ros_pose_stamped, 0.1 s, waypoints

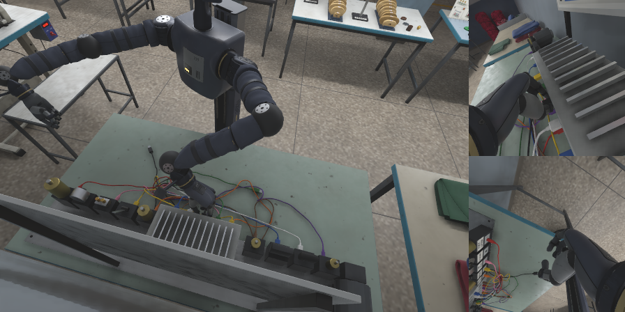R 656 -242 154, -24 91 -34, 9 -33 -94, 10, tips 18 29 107, 18 65 108, 6 43 74, -10 41 66, -22 40 59. L 529 456 116, 25 20 -95, 41 -91 -8, 3, tips 16 -34 124, 16 -60 125, 7 -45 63, -10 -43 56, -22 -41 51. Base. Camera 684 677 862, -46 -34 -82, -65 76 5
right_pose: {position: {x: 0.6558, y: -0.2424, z: 0.1541}, orientation: {x: -0.812, y: -0.105, z: 0.072, w: 0.570}}
right_gripper: {position: 0.0105}
right_thumb: {thumb_x: 0.0177, thumb_y: 0.0286, thumb_z: 0.1066}
right_index: {index_x: 0.0179, index_y: 0.0650, index_z: 0.1079}
right_middle: {middle_x: 0.0060, middle_y: 0.0432, middle_z: 0.0742}
right_ring: {ring_x: -0.0101, ring_y: 0.0405, ring_z: 0.0658}
right_little: {little_x: -0.0217, little_y: 0.0396, little_z: 0.0594}
left_pose: {position: {x: 0.5293, y: 0.4557, z: 0.1159}, orientation: {x: -0.966, y: -0.199, z: -0.146, w: 0.074}}
left_gripper: {position: 0.0028}
left_thumb: {thumb_x: 0.0161, thumb_y: -0.0344, thumb_z: 0.1240}
left_index: {index_x: 0.0156, index_y: -0.0596, index_z: 0.1254}
left_middle: {middle_x: 0.0069, middle_y: -0.0447, middle_z: 0.0630}
left_ring: {ring_x: -0.0103, ring_y: -0.0429, ring_z: 0.0559}
left_little: {little_x: -0.0222, little_y: -0.0415, little_z: 0.0509}
base: {forward: 0.0000, left: 0.0000, turn_left: 0.000}

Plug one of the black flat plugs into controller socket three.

right_pose: {position: {x: 0.6568, y: -0.2413, z: 0.1534}, orientation: {x: -0.813, y: -0.104, z: 0.070, w: 0.569}}
right_thumb: {thumb_x: 0.0174, thumb_y: 0.0283, thumb_z: 0.1061}
right_index: {index_x: 0.0179, index_y: 0.0656, index_z: 0.1079}
right_middle: {middle_x: 0.0059, middle_y: 0.0435, middle_z: 0.0739}
right_ring: {ring_x: -0.0100, ring_y: 0.0405, ring_z: 0.0659}
right_little: {little_x: -0.0216, little_y: 0.0396, little_z: 0.0595}
left_pose: {position: {x: 0.5216, y: 0.4523, z: 0.1155}, orientation: {x: -0.966, y: -0.199, z: -0.147, w: 0.074}}
left_gripper: {position: 0.0000}
left_thumb: {thumb_x: 0.0227, thumb_y: -0.0534, thumb_z: 0.1179}
left_index: {index_x: 0.0185, index_y: -0.0421, index_z: 0.1188}
left_middle: {middle_x: 0.0067, middle_y: -0.0448, middle_z: 0.0631}
left_ring: {ring_x: -0.0104, ring_y: -0.0431, ring_z: 0.0557}
left_little: {little_x: -0.0215, little_y: -0.0414, little_z: 0.0515}
base: {forward: -0.0001, left: 0.0000, turn_left: 0.000}
